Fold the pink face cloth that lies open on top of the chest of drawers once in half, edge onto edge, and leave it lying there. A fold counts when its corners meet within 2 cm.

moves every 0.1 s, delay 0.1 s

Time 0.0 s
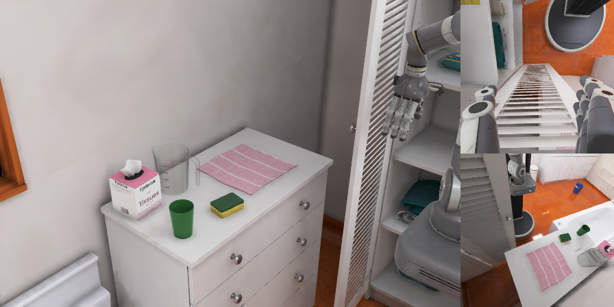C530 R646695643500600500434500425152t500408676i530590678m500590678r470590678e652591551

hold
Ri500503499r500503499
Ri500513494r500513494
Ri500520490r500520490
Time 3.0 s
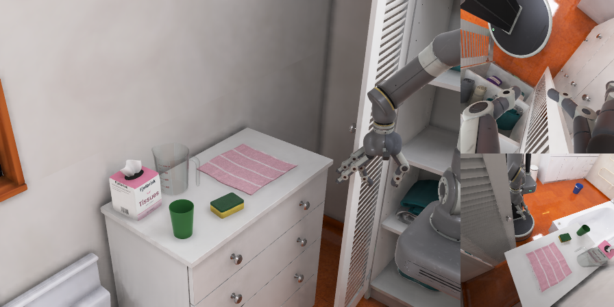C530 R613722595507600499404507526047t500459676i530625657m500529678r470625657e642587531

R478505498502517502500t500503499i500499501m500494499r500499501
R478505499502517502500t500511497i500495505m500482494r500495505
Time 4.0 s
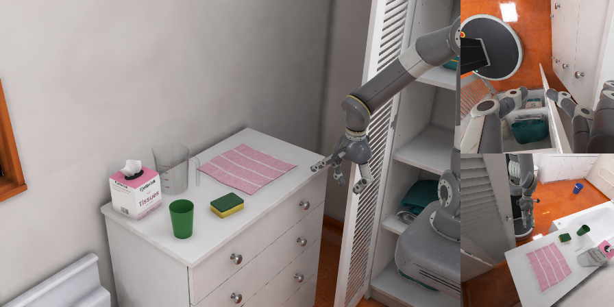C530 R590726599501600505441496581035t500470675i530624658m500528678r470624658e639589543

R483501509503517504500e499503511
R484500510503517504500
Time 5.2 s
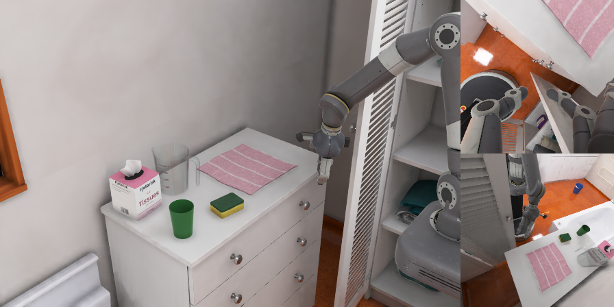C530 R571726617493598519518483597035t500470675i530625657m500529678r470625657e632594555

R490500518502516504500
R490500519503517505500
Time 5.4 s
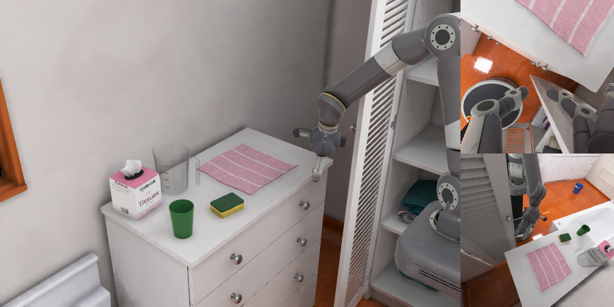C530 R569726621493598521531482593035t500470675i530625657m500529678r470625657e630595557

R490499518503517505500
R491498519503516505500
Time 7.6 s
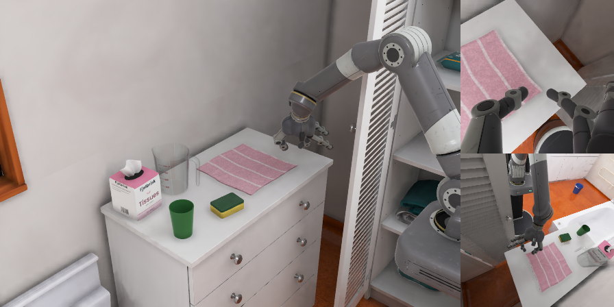C530 R554725660497588547599496513035t500470675i530625657m500529678r470625657e607606566

R489524501e488513511
R487530502e485516512
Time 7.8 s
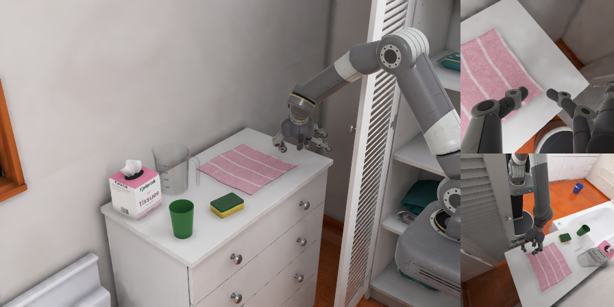C530 R552730660497588547599496513035t500470675i530625657m500529678r470625657e604609568

R490529502e484516509
R494523500e487512505
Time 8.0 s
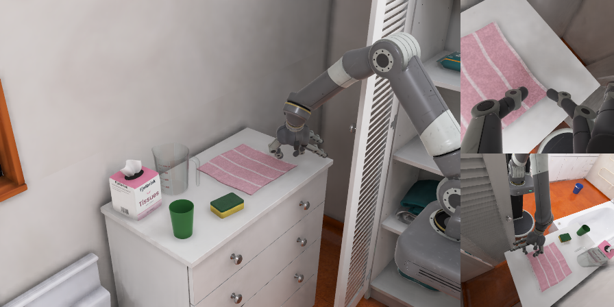C530 R549737661497588547599496513035t500470675i530625657m500529678r470625657e601613571

R497516500e491508503
R500508500e496503501
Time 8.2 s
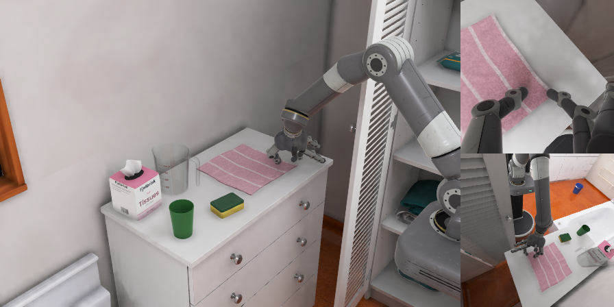C530 R549741661497588547599496513035t500470675i530625657m500529678r470625657e599615571

Re499501500
hold
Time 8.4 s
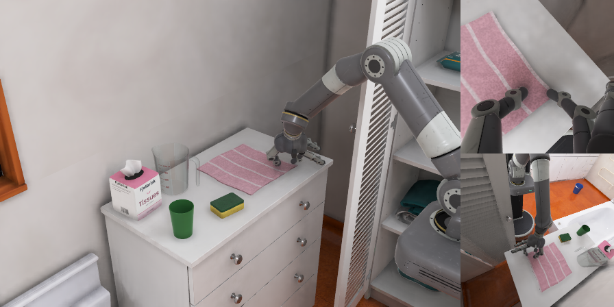C530 R549742661497588547599496513035t500470675i530625657m500529678r470625657e598615571

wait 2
R500501500
R500502500
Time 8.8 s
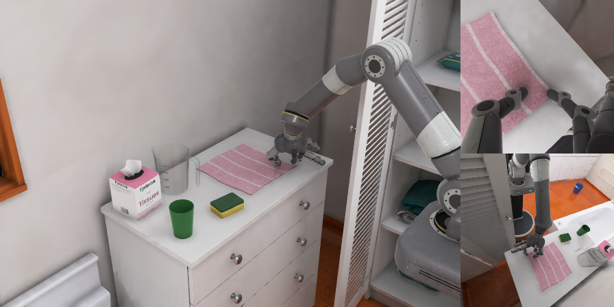C530 R549742661497588547599496513035t500470675i530625657m500529678r470625657e598615571

R500503500
R500503500
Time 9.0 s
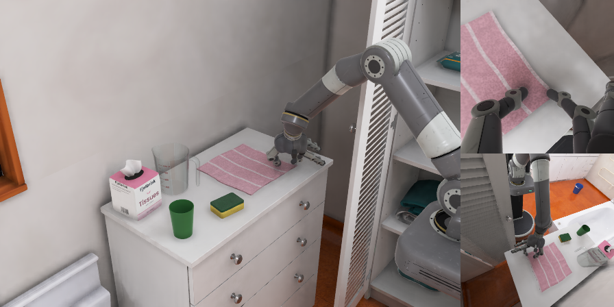C530 R549742661497588547599496513035t500470675i530625657m500529678r470625657e598616572

R500503500
hold
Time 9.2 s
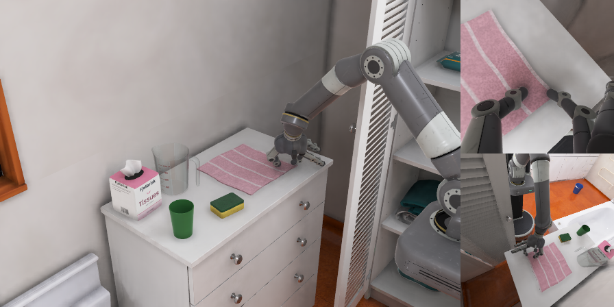C530 R549743661497588547599496513035t500470675i530625657m500529678r470625657e598616572

Rt500499500
R500502500t500498501
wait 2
Rt500504500m500496500
hold
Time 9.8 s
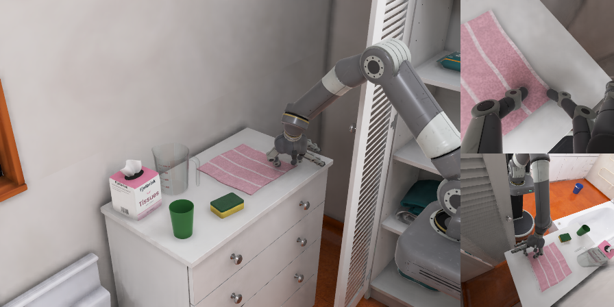C530 R549743661497588547599497513035t500470676i530625657m500529678r470625657e598616572

Rt500504500m500496500
Rt500504500m500496500
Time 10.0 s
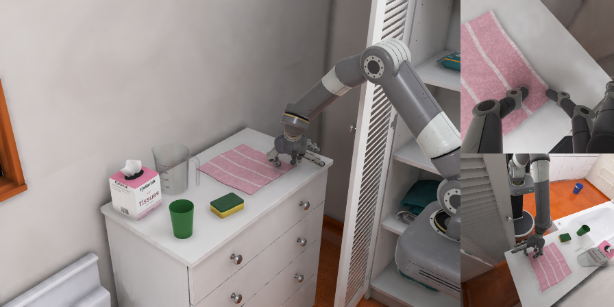C530 R548743661496588547599497513030t500472676i530625657m500526678r470625657e598616572

R501503500t500504500m500496500
Rt500504500m500496500
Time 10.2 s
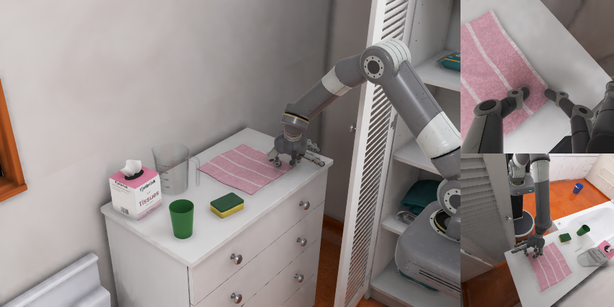C530 R548743661496588547599497513025t500474676i530625657m500523678r470625657e598616572

Rt500504500m500496500
R501502500t500504500m500496500
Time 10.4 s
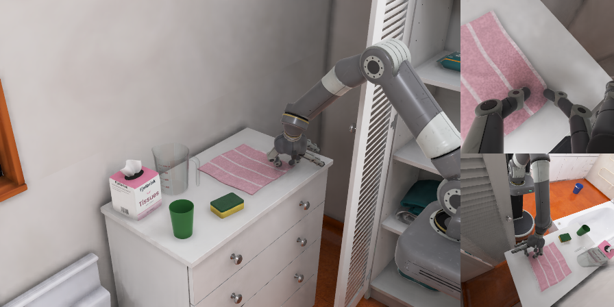C530 R548743661496588547599497513023t500476676i530625657m500521678r470625657e598616572

Rt500504500m500496500
Rt500504500m500496500
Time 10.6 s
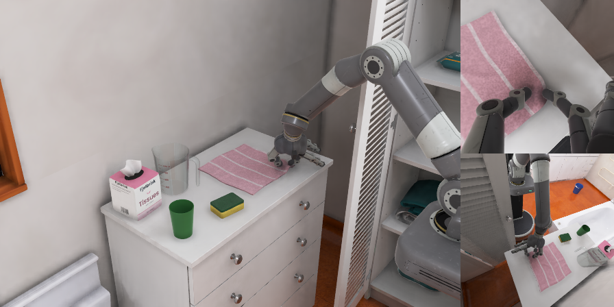C530 R548743661496588547599497513015t500479675i530625657m500517678r470625657e598616572

R501503500t500504500m500496500
Rt500504500m500496500
Rt500504500m500496500
Rt500504500m500496500
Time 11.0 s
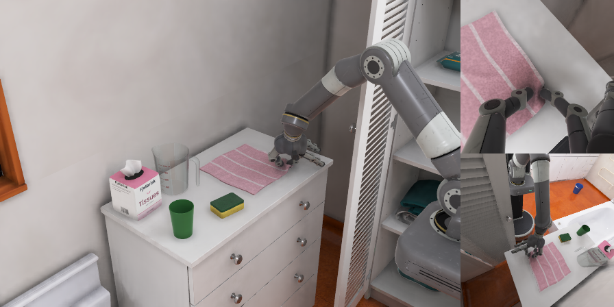C530 R548743661496588547599497513009t500482675i530625657m500514678r470625657e598616572

Rt500504500m500496500
Rt500504500m500496500
Rt500504500m500495500
Rt500504500m500495500
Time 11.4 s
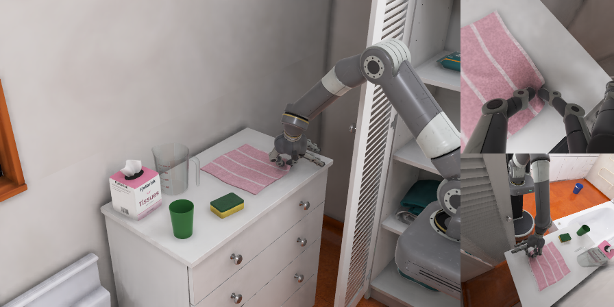C530 R549743661497588547599497513003t500485676i530625657m500510679r470625657e598616572

Rt500502500m500494500
Rt500505498m500492496r500499501
Rt500516493i500494505m500476488r500494505
R500503500t500525487i500493506m500463477r500493506
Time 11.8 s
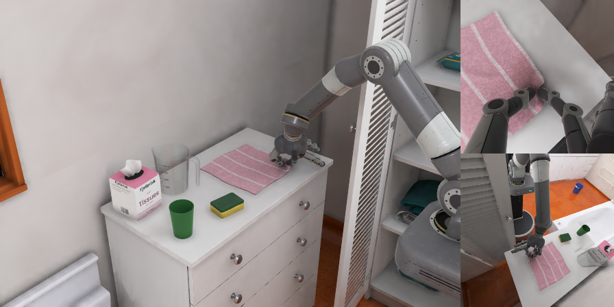C530 R549743661497588547599497513001t500485676i530624658m500510679r470623658e598616571

Rt500528485i500493506m500459473r500492506
R501502500i500492506m500460474r500492506
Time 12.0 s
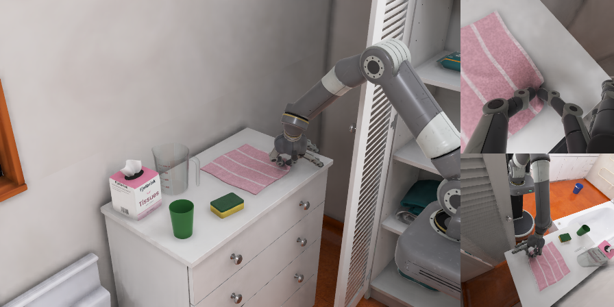C530 R548743661497588547599497513000t500485676i530619662m500509678r470618662e598616571

Ri500492506r500492506
Ri500492506r500492505
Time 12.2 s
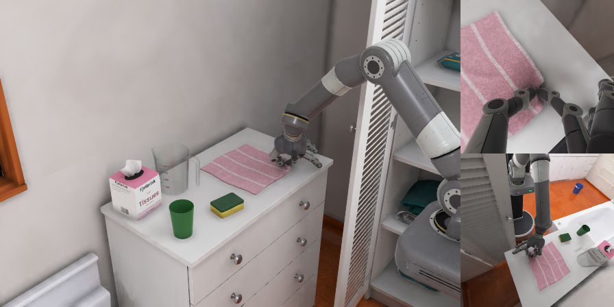C530 R549743661497588547599497513000t500485676i530614666m500509678r470613666e598616571

Ri500492505r500492505
R499499500500499500500i500492505r500492505
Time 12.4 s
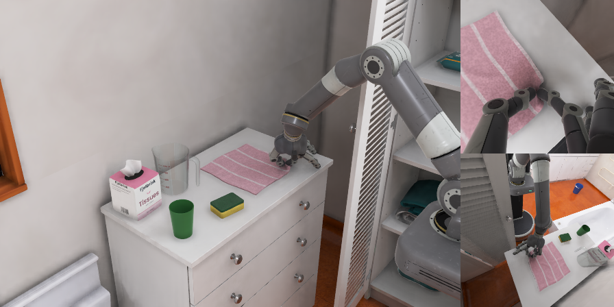C530 R549743661497588547599497513000t500485676i530609669m500509678r470608669e598616571

R496494500500498500500i500493504r500492505
R493489499501496500500i500493504r500492505
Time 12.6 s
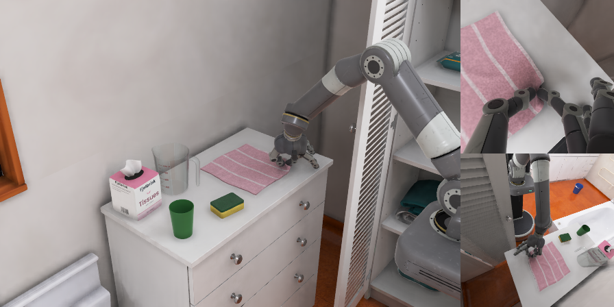C530 R548742661496588547599497515000t500486676i530604672m500509678r470603672e598615571

R491485499501495500500r500494503
R488483499502494500500i500496502
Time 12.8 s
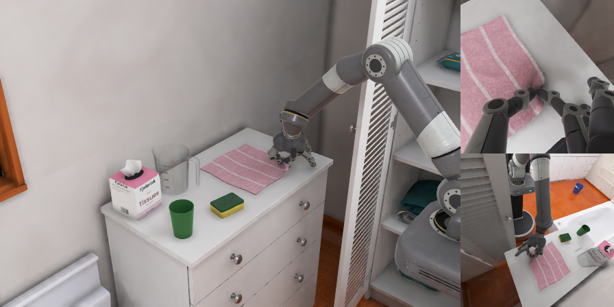C530 R546739660494588548598497519000t500485676i530601674m500509678r470599675e599614570

R485482500502494500500
R481484498502493500500i500498501r500497501
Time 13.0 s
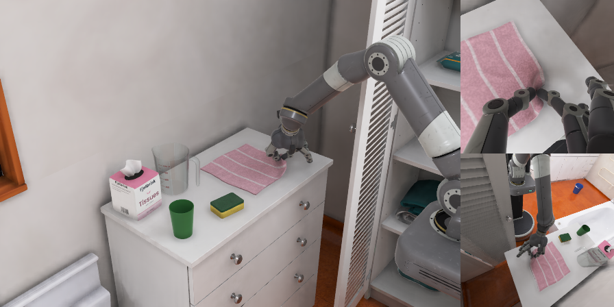C530 R542734660492587549597496523000t500485676i530599675m500509678r470597675e600613569

R481487499502492500500i500498501
R485491499502494501500
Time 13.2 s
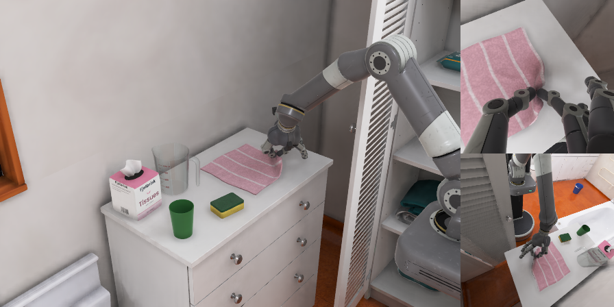C530 R538732660489586550596496529000t500485676i530598675m500509678r470595676e600612569

R493496500501497501500
Ri500499500
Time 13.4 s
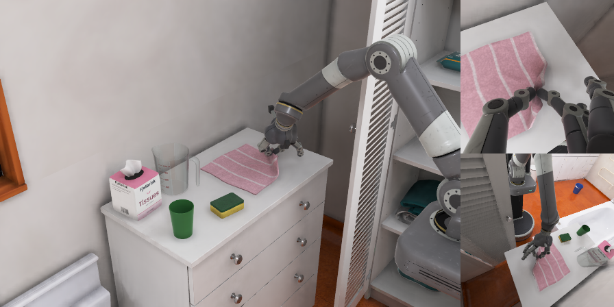C530 R536730660487585550595496531000t500485676i530597676m500509678r470595676e600612569

hold
R500500500i500499500
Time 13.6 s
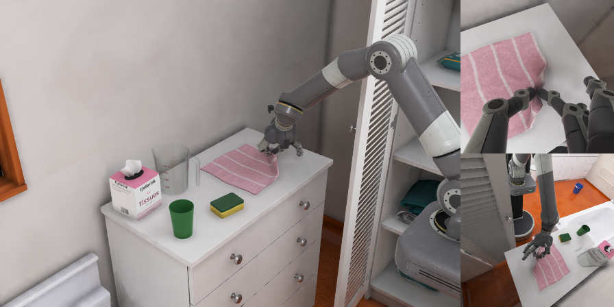C530 R536730660487585550595496531000t500485676i530596676m500509678r470595676e600612569

Ri500498501
hold
R497499500501499500500
R487497499502495500500
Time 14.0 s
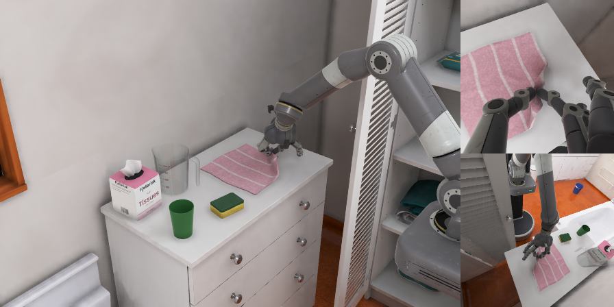C530 R536730660487585550595496531000t500485676i530595677m500509678r470595676e600612569

R476495497502491500500
R470495495503488501500
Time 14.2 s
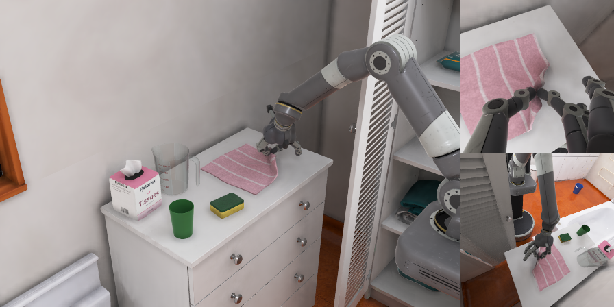C530 R532729660484585551593496536000t500485676i530594677m500509678r470595676e599613569

R469497493503487501500
R469500489502487501500
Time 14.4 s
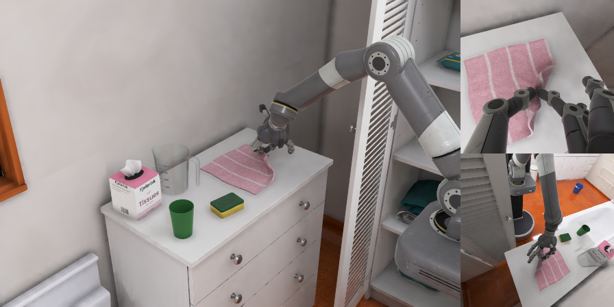C530 R525729659479583551589495545000t500485676i530594677m500509678r470595676e598613569

R471503486502486501500
R473503483502485502500
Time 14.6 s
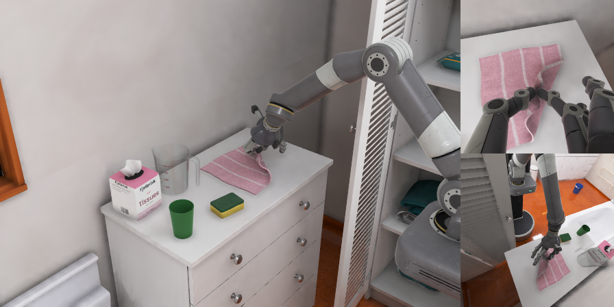C530 R518729656474583550584495553000t500485676i530594677m500509678r470595676e597614569

R476502480501485502500e504500506
R480501477500486501500e508499507
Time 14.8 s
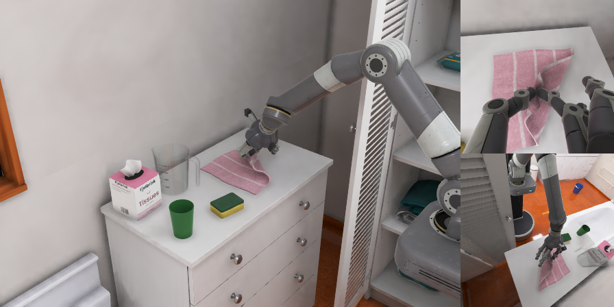C530 R512729652467581548578495563000t500485676i530594677m500509678r470595676e598614570

R484500476500486500500e510497506
R488498475500486501500e511496505
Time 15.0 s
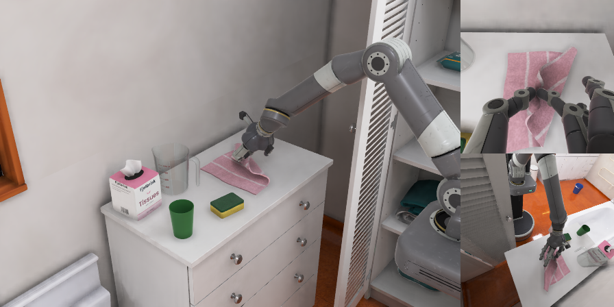C530 R508730647462581544571495571000t500485676i530594677m500508678r470595676e600614571

R492497477500488501500e512495504
R495498480500490500500
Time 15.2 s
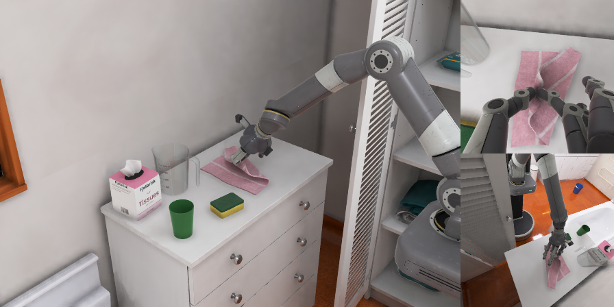C530 R505729641457581540563495577000t500485676i530594677m500508678r470595676e602613572

R496499482499492500500
R498500485499494500500
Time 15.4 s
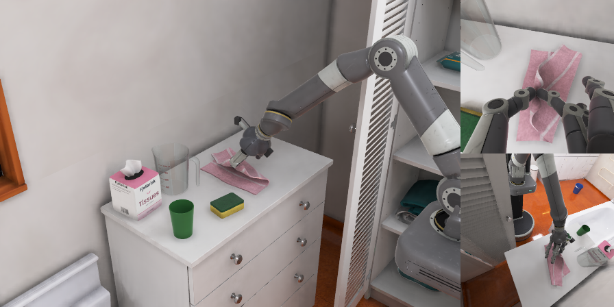C530 R504729637455581537558494582000t500485676i530594677m500508677r470595676e604612572

R499500489500495500500m500461475
R499500494
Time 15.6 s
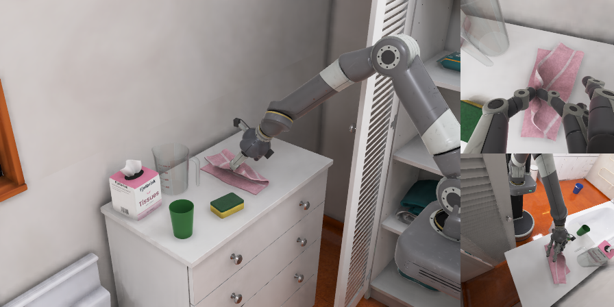C530 R504729634453581535554495584000t500485676i530594677m500508677r470595676e605612572

hold
hold
